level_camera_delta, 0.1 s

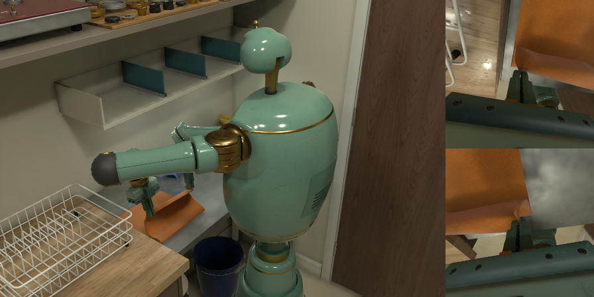R -135 949 1445, 11 98 -19, 61 8 79, 3. L -264 948 1272, 21 98 -6, 61 -8 79, 2. Base. Camera 1919, 0 48 88, 100 1 0

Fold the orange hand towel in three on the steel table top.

R515487489501500499497 L513487487499500500498
